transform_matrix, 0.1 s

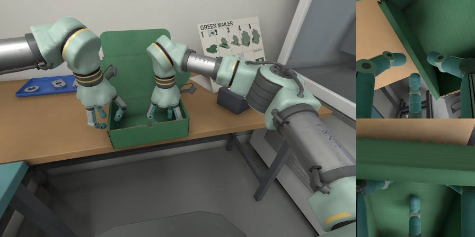R 571 -53 16, 1 0 -100, -93 36 -1, 48, tips 0 -34 146, 25 15 145, -29 15 145. L 546 134 74, 20 2 -98, 8 -100 0, 33, tips 0 27 146, 20 -13 146, -19 -12 145. Base. Camera 109 -14 401, 77 -13 -62, -17 -99 0
right matrix: -0.364 -0.931 0.011 0.571 -0.931 0.364 -0.002 -0.053 -0.002 -0.011 -1.000 0.016; gripper: 0.048; thumb: 0.000 -0.034 0.146; index: 0.025 0.015 0.145; middle: -0.029 0.015 0.145
left matrix: 0.976 0.084 0.203 0.546 0.082 -0.996 0.018 0.134 0.204 -0.001 -0.979 0.074; gripper: 0.033; thumb: 0.000 0.027 0.146; index: 0.020 -0.013 0.146; middle: -0.019 -0.012 0.145
base: 0.000 0.000 0.000

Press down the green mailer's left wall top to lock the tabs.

right matrix: -0.355 -0.935 -0.003 0.569 -0.935 0.355 -0.004 -0.053 0.005 0.001 -1.000 0.005; gripper: 0.054; thumb: 0.000 -0.035 0.146; index: 0.030 0.017 0.147; middle: -0.030 0.017 0.146
left matrix: 0.989 0.059 0.133 0.536 0.058 -0.998 0.010 0.151 0.133 -0.002 -0.991 0.104; gripper: 0.049; thumb: 0.000 0.033 0.146; index: 0.028 -0.017 0.146; middle: -0.028 -0.016 0.146
